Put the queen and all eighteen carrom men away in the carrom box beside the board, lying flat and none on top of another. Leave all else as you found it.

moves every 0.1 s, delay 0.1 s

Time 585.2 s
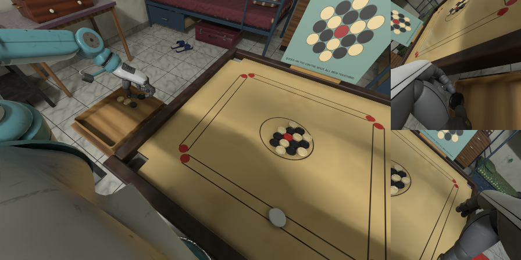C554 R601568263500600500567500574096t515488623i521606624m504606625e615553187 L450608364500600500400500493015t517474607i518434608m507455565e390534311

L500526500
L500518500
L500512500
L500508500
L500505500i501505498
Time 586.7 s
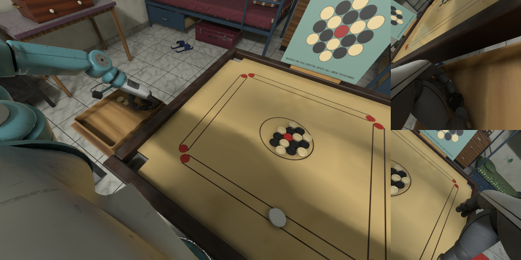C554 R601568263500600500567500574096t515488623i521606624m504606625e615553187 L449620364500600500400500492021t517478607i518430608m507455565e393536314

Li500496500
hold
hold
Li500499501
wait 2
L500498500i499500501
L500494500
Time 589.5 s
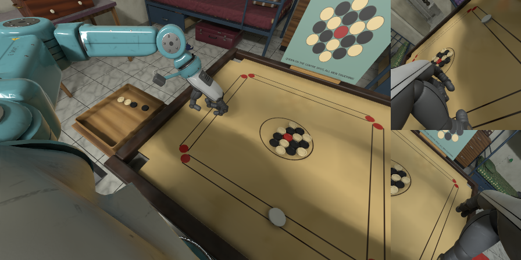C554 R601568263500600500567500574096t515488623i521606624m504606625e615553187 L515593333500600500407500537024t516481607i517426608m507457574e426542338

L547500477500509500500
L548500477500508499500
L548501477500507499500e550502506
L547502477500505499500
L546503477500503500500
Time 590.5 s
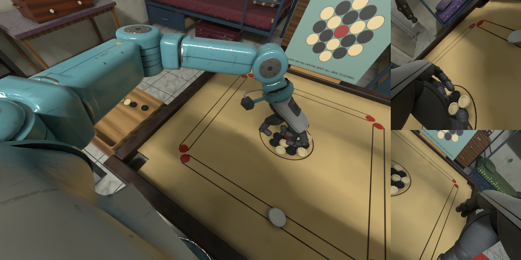C554 R601568263500600500567500574096t515488623i521606624m504606625e615553187 L563598310499600500415499553024t516481607i517426608m507457574e476548338

L507524496
L502520500500500499500
L500516500
L500513500
L500511500
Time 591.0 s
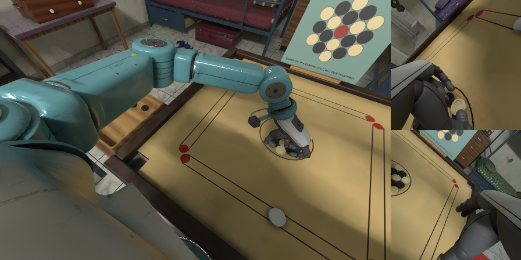C554 R601568263500600500567500574096t515488623i521606624m504606625e615553187 L566609309500600500415500553024t516481607i517426608m507457574e478553336

L500508500
L500505502
L501502503
L502501504
L503500505
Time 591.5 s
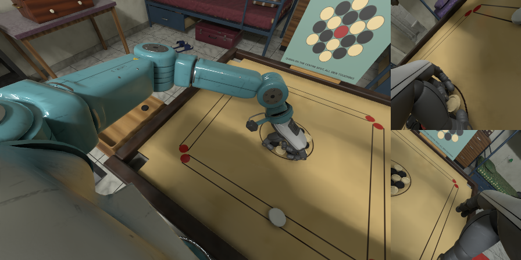C554 R601568263500600500567500574096t515488623i521606624m504606625e615553187 L567612309500600500415500553024t516481607i517426608m507457574e478555336

L503501505
L502501503i499499500
L501501502
hold
hold
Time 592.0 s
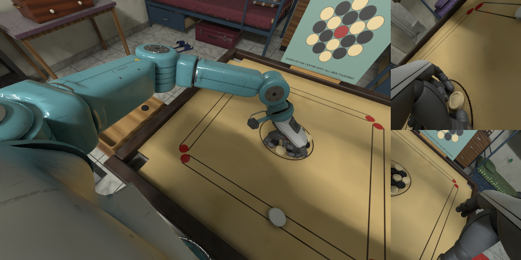C554 R601568263500600500567500574096t515488623i521606624m504606625e615553187 L568612311500600500415500553024t517481607i516425607m507457574e479555336

Lt500498500i500502500
Lt500496499i500505500
hold
Lt500497500i500505500
Li500505500
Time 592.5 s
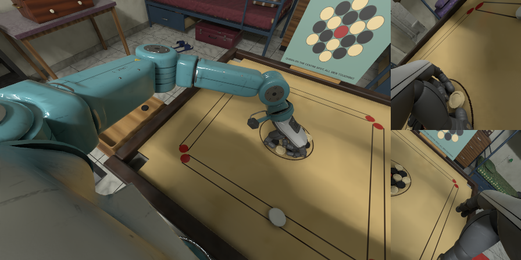C554 R601568263500600500567500574096t515488623i521606624m504606625e615553187 L568612311500600500415500553019t517477606i517430607m507457574e478555336

Lt501497500i501504500
Li501504501
Lt500501500i500500501
Lt500499499i500502499m500500499
Lt500498499i500503498m500500497
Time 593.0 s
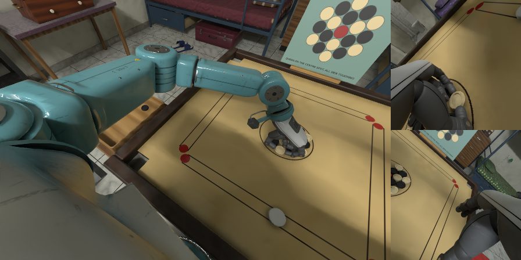C554 R601568263500600500567500574096t515488623i521606624m504606625e615553187 L568612311500600500415500553016t517476606i518434608m507457574e479555336

Lt500496499i500504499
Lm500500497
Lm500500497
Lm500500497
Lm500500497
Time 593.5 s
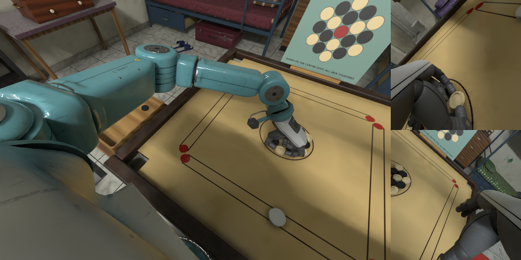C554 R601568263500600500567500574096t515488623i521606624m504606625e615553187 L568612311500600500415500553014t517474607i517434608m507457569e479555336

hold
L501499500m500500497
L501496500
L501493500
L500491500m500499499
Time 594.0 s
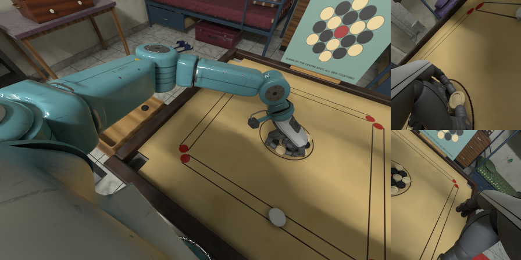C554 R601568263500600500567500574096t515488623i521606624m504606625e615553187 L568611311500600500415500553014t517474607i517434608m507457565e479554336

L500489500e500491503
L500486500
L497481501
L492477503
L483476507
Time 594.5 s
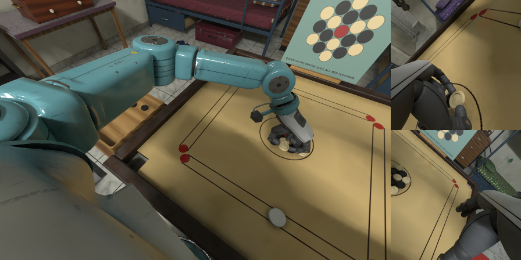C554 R601568263500600500567500574096t515488623i521606624m504606625e615553187 L567603311500600500415500553014t517474607i517434608m507456564e477549338

L472478511500499500500
L462483515500494500500
L454489518499487501500e448488510
L450493519499482501500
L450496519500480500500
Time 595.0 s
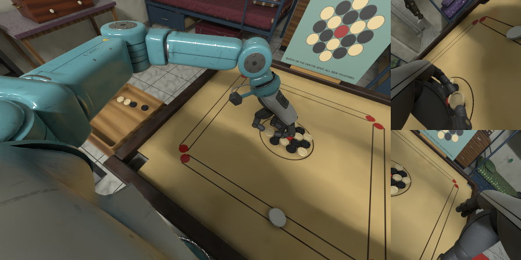C554 R601568263500600500567500574096t515488623i521606624m504606625e615553187 L548594319500600500409500542014t517474607i517434608m507456564e454543342

L450499519500480500500
L450499519499481501500t499499499i501505498
L450499519499481501500
L450499519500481501500
L450499519500480501500
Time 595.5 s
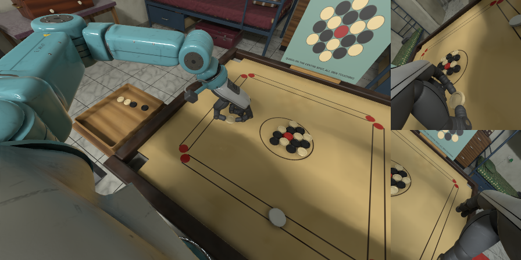C554 R601568263500600500567500574096t515488623i521606624m504606625e615553187 L522593328500600500400500507014t517474607i517434608m507456564e423541337

L450500519500480501500
L449501519500481500500
L449500519500481500500
L450500519500481501500
L451500520500481501500
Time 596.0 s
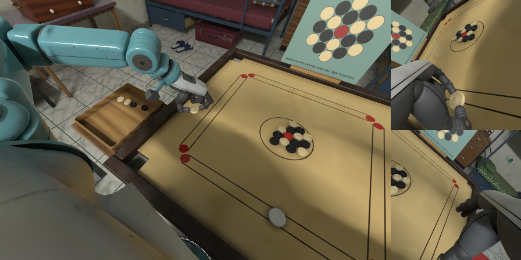C554 R601568263500600500567500574096t515488623i521606624m504606625e615553187 L495593338501600500404501471014t517474606i517434608m507456564e399536321

L450502520500480500500e468493462
L450503519500480500500
L451505519500481500500
L451509519500481501500
L453516518500482501500
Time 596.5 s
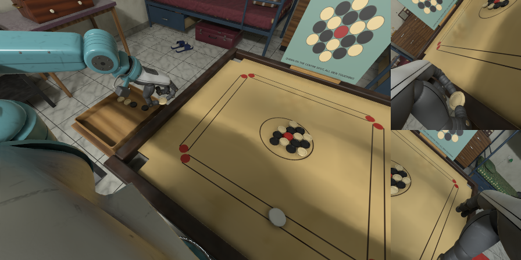C554 R601568263500600500567500574096t515488623i521606624m504606625e615553187 L469595349501600500421501439014t517474606i517434608m507456564e385532301

L459527515500485501500e492499482
L470535511500490500500
L485538507500495500500
L495536502
L499531500
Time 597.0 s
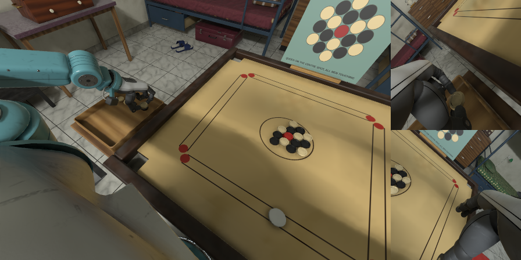C554 R601568263500600500567500574096t515488623i521606624m504606625e615553187 L453610354500600500434500425014t517474606i517434608m507456564e384532299

L500523500
L501515500
L501509500
L500506500
L500504500
